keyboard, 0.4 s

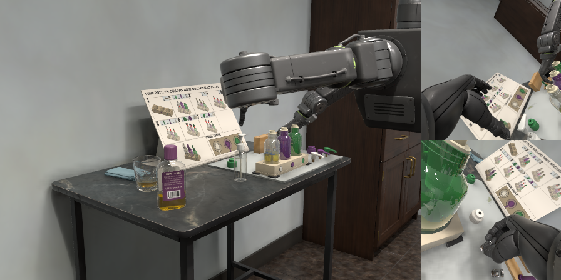R 276 362 1567, 0 100 0, -98 0 20, 7, tips 14 33 101, 19 53 104, 5 52 103, -8 34 54, -18 33 49. L 84 176 1283, -7 77 64, 9 64 -76, 80, tips 13 7 104, 18 -86 105, 3 -85 106, -11 -86 103, -24 -86 87. Base. Camera 397, 0 20 98, 100 1 0

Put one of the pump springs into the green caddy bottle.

R> r1 s1 z20 thumb 0 -5 0 middle 0 2 1 L> x1
